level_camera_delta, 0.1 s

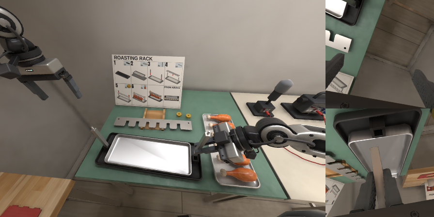R 130 382 171, -71 70 11, -8 7 -99, 13. L -365 247 305, 0 100 0, -100 0 -7, 110. Base. Head -4 46. Camera 498, 0 72 70, 100 0 0

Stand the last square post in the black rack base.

R505520493493506501487 L500500500 B500500500 E500499
